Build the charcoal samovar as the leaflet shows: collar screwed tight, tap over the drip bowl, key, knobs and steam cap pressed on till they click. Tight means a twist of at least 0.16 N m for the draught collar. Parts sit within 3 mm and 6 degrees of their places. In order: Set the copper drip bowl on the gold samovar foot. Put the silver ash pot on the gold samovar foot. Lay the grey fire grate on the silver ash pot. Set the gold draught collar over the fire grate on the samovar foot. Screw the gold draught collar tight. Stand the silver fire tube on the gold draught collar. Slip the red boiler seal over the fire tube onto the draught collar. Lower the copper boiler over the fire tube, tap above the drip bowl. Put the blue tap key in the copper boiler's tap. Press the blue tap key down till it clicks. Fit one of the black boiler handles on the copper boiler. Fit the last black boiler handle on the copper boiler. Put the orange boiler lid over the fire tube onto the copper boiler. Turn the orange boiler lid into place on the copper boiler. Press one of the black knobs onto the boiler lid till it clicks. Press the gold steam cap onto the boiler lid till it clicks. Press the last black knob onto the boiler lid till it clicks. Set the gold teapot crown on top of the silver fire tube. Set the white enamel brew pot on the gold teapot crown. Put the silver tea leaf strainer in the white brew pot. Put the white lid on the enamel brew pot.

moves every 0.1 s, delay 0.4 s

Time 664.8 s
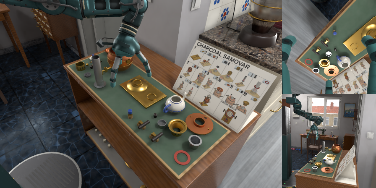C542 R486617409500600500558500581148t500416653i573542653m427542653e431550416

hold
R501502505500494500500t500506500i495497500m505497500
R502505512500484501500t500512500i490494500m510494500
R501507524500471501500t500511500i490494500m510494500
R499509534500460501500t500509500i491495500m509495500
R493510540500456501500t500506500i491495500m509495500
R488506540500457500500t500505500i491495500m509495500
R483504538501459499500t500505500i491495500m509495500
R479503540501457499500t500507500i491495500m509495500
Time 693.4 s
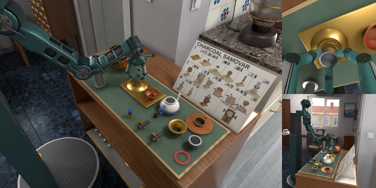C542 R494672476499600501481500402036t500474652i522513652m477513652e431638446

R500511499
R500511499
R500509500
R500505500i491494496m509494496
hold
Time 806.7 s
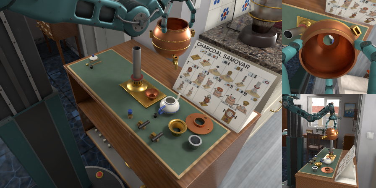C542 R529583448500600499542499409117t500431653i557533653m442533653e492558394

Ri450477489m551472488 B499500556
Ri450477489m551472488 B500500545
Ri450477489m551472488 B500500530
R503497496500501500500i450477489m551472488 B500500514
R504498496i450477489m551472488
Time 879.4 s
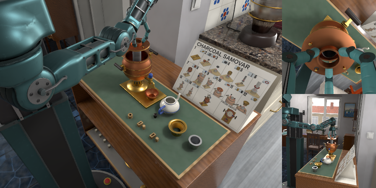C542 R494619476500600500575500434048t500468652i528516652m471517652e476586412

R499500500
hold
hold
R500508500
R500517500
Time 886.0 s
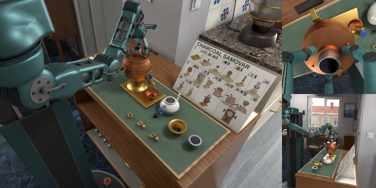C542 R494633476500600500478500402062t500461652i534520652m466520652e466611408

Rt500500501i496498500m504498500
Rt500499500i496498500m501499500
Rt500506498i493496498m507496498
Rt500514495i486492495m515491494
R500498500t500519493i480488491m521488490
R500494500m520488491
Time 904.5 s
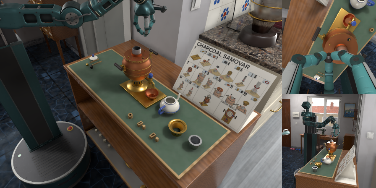C542 R504611483504600502422505438011t500486651i512507651m488507651e428581461

R500531501499500502500m535477467
R500525501m535476467
R499517500m535476467
R499508500m535476467
Rt499529480m535476466
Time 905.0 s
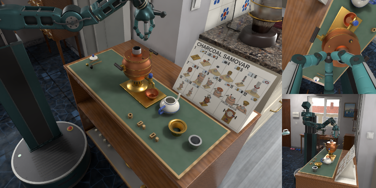C542 R504619484503600502422504438011t500486651i512507651m488507651e428586461

Rt499529480m535476466
Rt499529481m535476467
R500500500t499529481m535476467
R500504500t499529481m535476467
R500509500500500501500t499529481m535476467
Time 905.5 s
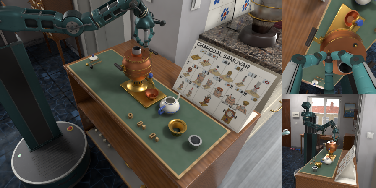C542 R504627484502600501422503438011t500486651i512507651m488507651e427591461

R500511500t499529481m535476467
R500510500t499529481m535476467
Rt499529481i466480470m535476467
Rt499529481m535476467
Rt499529480m535476466
Rt499529480m535476466
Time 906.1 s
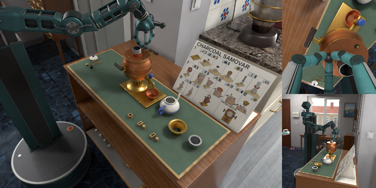C542 R504630484501600501422502438011t500486651i512507651m488507651e427591461

R500501500t499529481m535476467
R500503500t499529481m535476467
R500505500t499529481i466480470m535476467
R500505500t499529480m535476466
R500503500t499529480i466480470m535476466
R500504500t499529480m535476466
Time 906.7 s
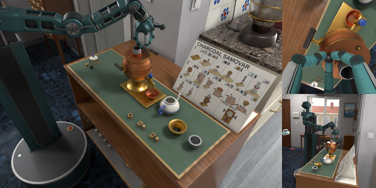C542 R504631484501600501422502438011t500486651i512507651m488507651e427592461

Rt499529480m535476466
Rt499529480m535476466
Rt499529481m535476466
Rt499529481m535476466
Rt499529481m535476466
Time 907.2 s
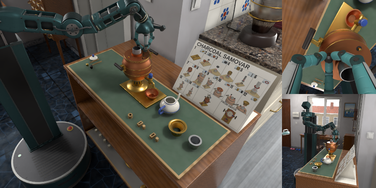C542 R504632484502600501422502438011t500486651i511507651m488507651e426593461

Rt499529481m535476466
R500501500t499529480m535476466
R500499500t499529480m535476466
R501498500t499529480m535476466
R500497500t499529481m535476466
R500496500t499529481m535476466
Rt499529481m535476466
Rt499529480m535476465
Rt499529480m535476465
R500500500t499523486i473484479m528481476
R500501500t500508496i490494495m511492494
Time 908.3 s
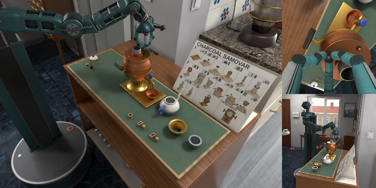C542 R504632484501600501422502438011t500486651i512507651m488507651e427592461

R500502500t500499500i500500501m500500501
Rt500499500i501500500m499500500
Rt500499499i501501499m499501499
Rt500499499i501501499m499501499
R500498500t500496500i505503500m496502500
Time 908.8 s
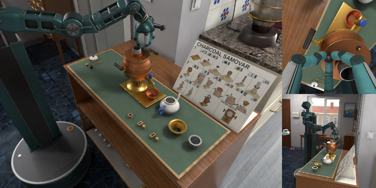C542 R504632484502600501422502438013t500485651i512507652m487508652e427592461

R499488500t500494501i506504500m495503500
R498479501500499500500t500495501
R495481507500497500500t500498501
R489488515500495500500i501500501
R478500526500490500500
R468510534499486501500
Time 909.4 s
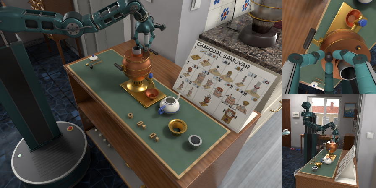C542 R504630484501600501422502438024t500480651i517510652m483510652e427591461

R460520535499485501500
R455525530500485500500
R452530524500485501500
R452531520500486501500
R452532520500486501500
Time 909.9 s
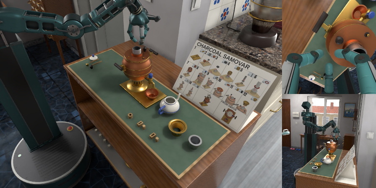C542 R495627494501600501432502427029t500477652i520511653m480512652e424597466

R451532521500485501500
R451531521499485501500
R451531520499485501500
R451531520500485501500
R451531519500485501500
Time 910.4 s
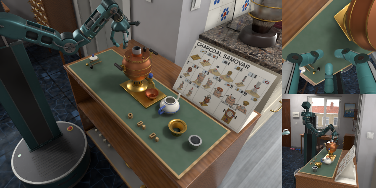C542 R470642508502600501454502411029t500477652i520511653m480512652e410622472

R452531519500485501500
R451532519500485501500
R451531519500485501500
R452530518500485501500
R457527516500486501500
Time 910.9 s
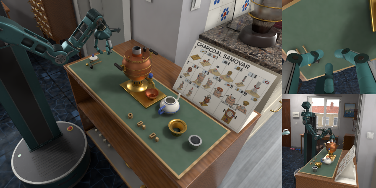C542 R444659519501600501480501402029t500477652i520511653m480512652e393639474

R464523513500488500500
R474517510500492500500
R484510506500495501500
R493505503
hold
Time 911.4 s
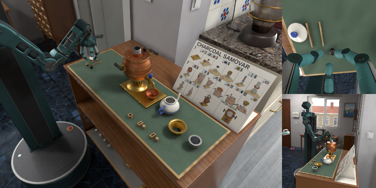C542 R418675529500600500508500400029t500477652i520511653m480512652e376649473

hold
hold
R500509500
R500518500
R499520500
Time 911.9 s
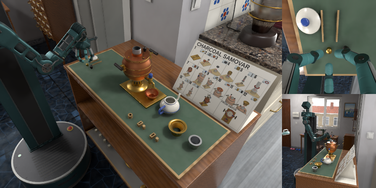C542 R410680532500600500517500401029t500477652i520511653m480512652e371651472

R500515500
R500508500
hold
hold
Rt500502500i497498500m501499501
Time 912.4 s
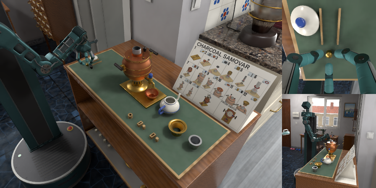C542 R410686532499600500517500401029t500477652i520511653m480512652e369652471

Rt500505500i495497500m503498501
R500499500m504498500
Rt500505500i495497500m505497500
Rt500505500i495497500m505497500
Rt500505500i495497500m505497500
Rt500505500i495497500m505497500
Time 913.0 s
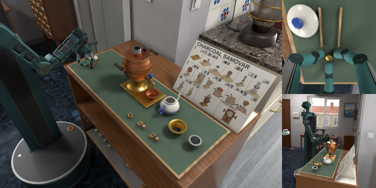C542 R410688532500600500517500401023t500481652i517510653m481511653e369652471

Rt500501500i498499499m502499499
Rt500513493i483490489m517490489
Rt500524484i469482474m530482475
Rt500532477i462478464m538478465
Rt500530478i463479465m537479466
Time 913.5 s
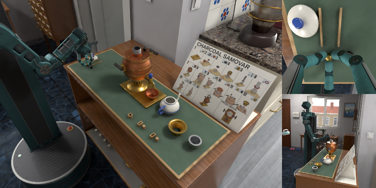C542 R410688532500600500517500401013t500486653i512507654m486508654e369652471

Ri464479466
hold
Rt500529479
hold
hold
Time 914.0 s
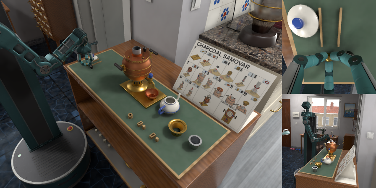C542 R410688532500600500517500401009t500488651i510506652m488507652e369652471

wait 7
R500499500
R500493500
R500486500
R500484500
R500486500
R500491500
hold
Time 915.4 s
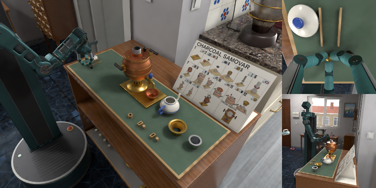C542 R410687532500600500517500401009t500488651i510506652m488507652e369652471

hold
hold
R508494494500502500500
R517487487500505500500
R528479479500509500500
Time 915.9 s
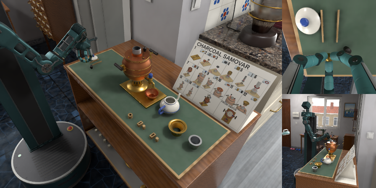C542 R410681532500600500517500401009t500488651i510506652m488507652e371651472

R536473473500511500500
R540469469500513500500
R541468468500513500500
R541467468500513500500
R542467468500513500500
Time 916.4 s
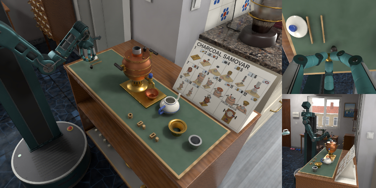C542 R419674525500600500507500400009t500488651i510506652m488507652e374650472

R542468468501513500500
R541468468501513500500
R541467467501512499500
R541467467501512499500
R540467467502511499500
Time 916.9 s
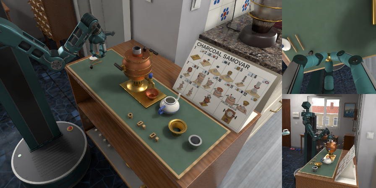C542 R441657508499600502483502401009t500488651i510506652m488507652e390642469

R539467467501510500500
R538466466500508500500
R538465465500507500500
R539467464499506500500
R540472465498505501500
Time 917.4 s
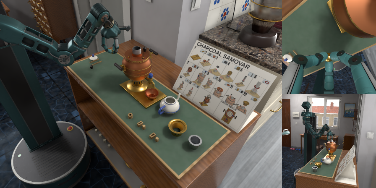C542 R463639490501600505462505408009t500488651i510506652m488507652e408629462

R543482469497504501500
R544493476498503500500
R539504485498503500500
R532512493
R523513499499501499500
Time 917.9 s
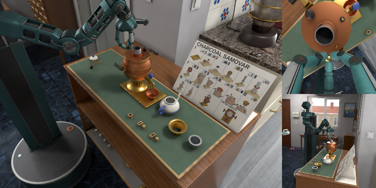C542 R484623471498600503451502413009t500488651i510506652m488507652e423608452

R513510501
R506506502
hold
hold
hold
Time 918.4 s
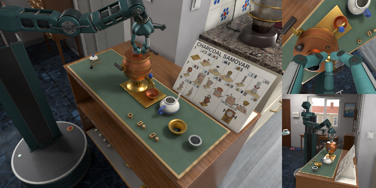C542 R501626465497600501448499415008t500488651i510506652m488507652e429585448

R501506501500500501500
R501511501
R501511501
R500511501499500500500
R500506500
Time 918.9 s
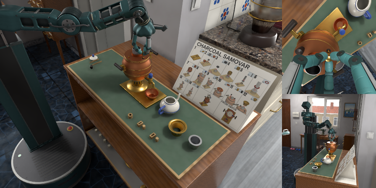C542 R502627466498600501448499415008t500488651i510506652m488507652e429583449

hold
hold
hold
R500503500501500501500
R499506500
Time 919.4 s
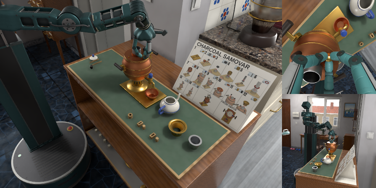C542 R502632466497600500448498415008t500488651i510506652m488507652e429582449

R499506499
R500507500
R500508500
R499509500
R500508500t499529480i464480467m536478466
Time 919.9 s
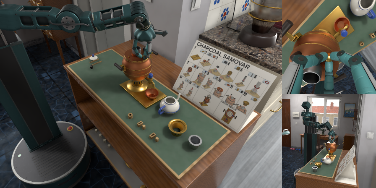C542 R502633466496600501448499415008t500488651i510506651m488507652e430581449

hold
hold
hold
R499504500
R499500500
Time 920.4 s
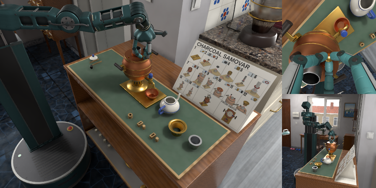C542 R502633466497600501448499415008t500488651i510506651m488507652e430581449

R500497500
R500495500
hold
Rt499529480i464480468m536478466
Rt499529480i464480468m536478466
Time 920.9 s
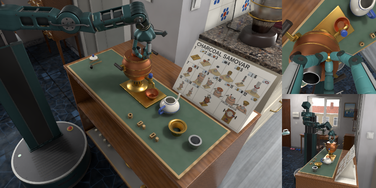C542 R502633466496600500448498415008t500488651i510506651m488507652e430581449

Rt499529480i464480468m536478466
Rt500523486i471484477m529482476
R499501500t500508496i489494494m511493494
R499503500t500499500i500500501m500500501
Rt500499500i501500500m499500500
R500501500t500499499i501501499m499501499
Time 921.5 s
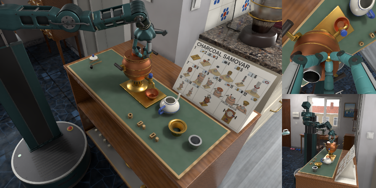C542 R502632466496600500448498415008t500488651i510506651m488507652e430580449

Rt500499499i501501499m499501499
R500498500t500495499i506503499m496503499
R500488500t500490501i510506500m492504500
R499477501500499500500t500492501i508505500m494503500
R494474510500492499500i505503501
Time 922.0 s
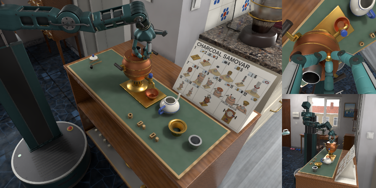C542 R502633466496600500448498415014t500485652i512507652m486508653e430581449

R489478522500484498500
R483486536500474497500
R479495546501466495500
R478508550501461493500
R479519549500460493500
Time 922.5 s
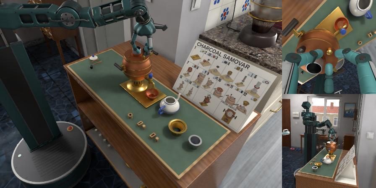C542 R501625468497600500452499412031t500476652i521512652m479512652e430578449

R482529546500461492500
R484536542500462491500
R486541537499462490500
R488543533498461489500
R488544530496459487500
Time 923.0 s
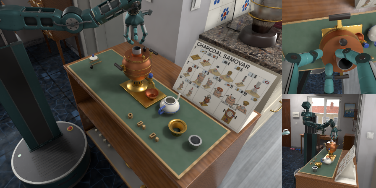C542 R492625491507600501512500401032t500476652i521512652m479512652e428587461

R487545528495456486500
R487543524493454486500
R486541521491453485500
R485537518489452486500
R484533515486453487500
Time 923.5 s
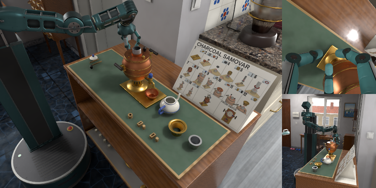C542 R485647511524597509574488434032t500476652i521512652m479512652e422597473

R483527512484452489500
R481524510482453492500
R479519509481453495500
R476516507481453498500
R475511505481452501500
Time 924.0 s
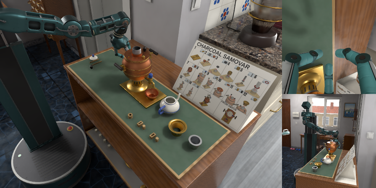C542 R478668522536592518590461517032t500476652i521512652m479512652e415605483

R473509504481453503500
R471506503483452504500
R469504501485452505500
R467502499487452505500
R464502499489450505500
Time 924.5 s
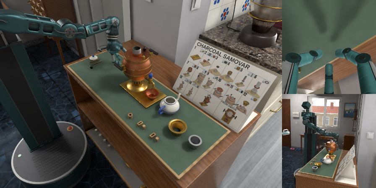C542 R466678526526595516536475590032t500476652i521512652m479512652e405612493

R461500498492450504500
R459499497494450503500
R457498495495449502500
R457497495497449502500
R461497495498454502500
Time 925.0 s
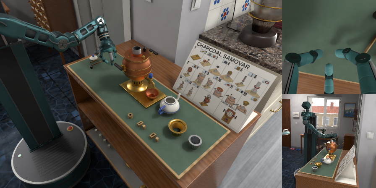C542 R448681527508600505450499587032t500476652i521512652m479512652e389631492

R467497496498461502500
R476498497499472501500
R484499499500482501500
R493499499500491501500
R498499500
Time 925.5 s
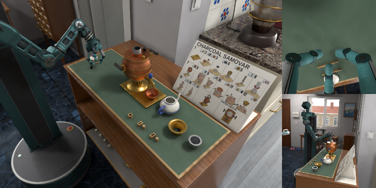C542 R426679524502600501401501514032t500476652i521512652m479512652e370648479

hold
hold
R500510500
R500519500500500501500
R500520499
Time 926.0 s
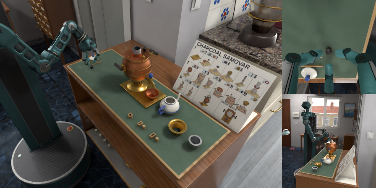C542 R419678523500600500401500483032t500476652i521512652m479512652e366652474

R500515500
R500508500
hold
hold
hold
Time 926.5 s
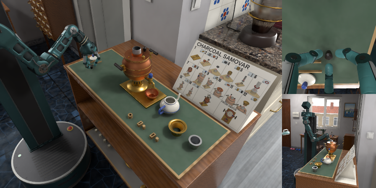C542 R419685523499600500401499483032t500476652i521512652m479512652e365653473

Rt500504500i496498500m503498500
hold
Ri496498500
Rt500504500i496498500m503498500
Ri496498500m503498501
Rt500504501i496498500m503498501
Rt500504500i496497500m504498500
